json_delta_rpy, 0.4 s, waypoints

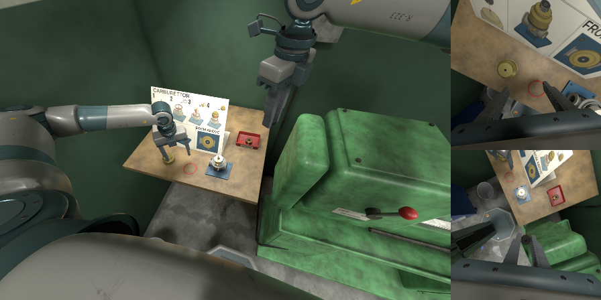R 486 10 1262, 0 0 -100, 87 -48 0, 25. L 490 385 926, 0 1 -100, 63 -78 0, 92. Base. Head 18 52. Camera 128 26 1559, 58 19 -79, 31 -95 0

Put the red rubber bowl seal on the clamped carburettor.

{"right": {"position": {"x": -0.7, "y": 0.3, "z": 0.4}, "rotation": {"roll": 0.0, "pitch": -0.1, "yaw": 0.0}, "grip": 0.12}, "left": {"position": {"x": -6.6, "y": -52.0, "z": -38.8}, "rotation": {"roll": -0.4, "pitch": 0.0, "yaw": 27.6}}, "base": {"forward": 0.1, "left": 0.1, "turn_left": 0.0}}
